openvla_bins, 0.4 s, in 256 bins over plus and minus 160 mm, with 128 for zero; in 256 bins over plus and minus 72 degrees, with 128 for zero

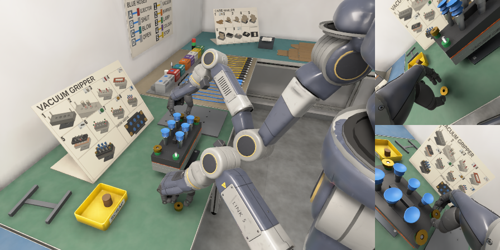R -25 -38 884, 0 82 57, -100 -5 7, 20, tips 15 29 124, 24 62 125, 6 64 125, -10 41 64, -21 39 58. L -27 216 681, 0 82 57, 92 23 -32, 36, tips 16 -21 124, 24 -72 126, 6 -73 125, -10 -40 66, -21 -39 60. Base. Camera 1411, 0 -82 -57

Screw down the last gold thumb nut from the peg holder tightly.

128 128 128 128 194 174 10 128 130 127 128 125 127 128 126 127 128 128 125 128 129 126 128 128 128 128 128 128 97 128 128 128 128 128 128 128 128 128 128 128 128 128 128 128 128 128 128
